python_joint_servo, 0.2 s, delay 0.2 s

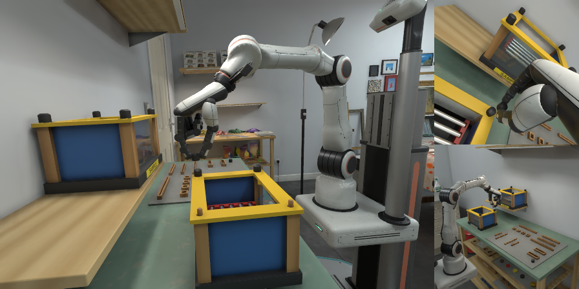R joints -27 2 90 -38 63 18, 618 234 219, 4 0 -100, 100 -1 4, 5, tips 22 49 176, 22 87 178, 10 64 89, -15 61 80, -31 59 73. Torso joints 356. Base. Camera 599 813 342, -7 -98 -18, -100 8 -5
arm.servo_j([-0.474, 0.039, 1.562, -0.668, 1.103, 0.310])
arm.gripper.move(0.005)
arm.move_thumb(0.022, 0.049, 0.176)
arm.move_index(0.022, 0.087, 0.178)
arm.move_middle(0.010, 0.064, 0.089)
arm.move_ring(-0.015, 0.061, 0.080)
arm.move_little(-0.031, 0.059, 0.073)
torso.move(0.356)
base.move(0.000, 0.000, 0.000)

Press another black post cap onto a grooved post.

arm.servo_j([-0.592, 0.134, 1.452, -0.753, 1.172, 0.412])
arm.gripper.move(0.000)
arm.move_thumb(0.023, 0.058, 0.174)
arm.move_index(0.024, 0.078, 0.175)
arm.move_ring(-0.015, 0.062, 0.079)
arm.move_little(-0.030, 0.059, 0.073)
